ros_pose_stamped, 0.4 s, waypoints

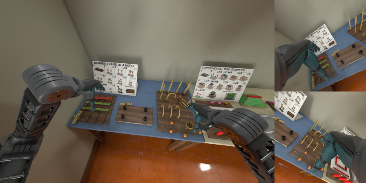R 457 -254 267, 0 0 -100, 100 0 0, 96, tips 15 -12 123, 21 106 124, 4 106 125, -13 107 122. L 476 217 360, 0 0 -100, -100 0 0, 96, tips 15 12 123, 21 -106 124, 4 -106 125, -13 -107 122. Base. Camera 235 6 715, 64 6 -76, 9 -100 0
right_pose: {position: {x: 0.4567, y: -0.2537, z: 0.2667}, orientation: {x: -0.707, y: -0.708, z: 0.001, w: 0.000}}
right_gripper: {position: 0.0960}
right_thumb: {thumb_x: 0.0149, thumb_y: -0.0120, thumb_z: 0.1231}
right_index: {index_x: 0.0211, index_y: 0.1056, index_z: 0.1243}
right_middle: {middle_x: 0.0039, middle_y: 0.1062, middle_z: 0.1253}
right_ring: {ring_x: -0.0126, ring_y: 0.1067, ring_z: 0.1216}
left_pose: {position: {x: 0.4760, y: 0.2165, z: 0.3603}, orientation: {x: 0.707, y: -0.707, z: -0.001, w: 0.001}}
left_gripper: {position: 0.0960}
left_thumb: {thumb_x: 0.0151, thumb_y: 0.0120, thumb_z: 0.1231}
left_index: {index_x: 0.0211, index_y: -0.1057, index_z: 0.1242}
left_middle: {middle_x: 0.0040, middle_y: -0.1062, middle_z: 0.1253}
left_ring: {ring_x: -0.0125, ring_y: -0.1069, ring_z: 0.1215}
base: {forward: 0.0000, left: 0.0000, turn_left: 0.000}

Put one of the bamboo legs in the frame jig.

right_pose: {position: {x: 0.4600, y: -0.2525, z: 0.2677}, orientation: {x: -0.707, y: -0.707, z: 0.000, w: 0.000}}
left_pose: {position: {x: 0.4790, y: 0.2175, z: 0.3618}, orientation: {x: 0.707, y: -0.707, z: 0.000, w: 0.000}}
base: {forward: 0.0485, left: -0.0009, turn_left: 0.143}
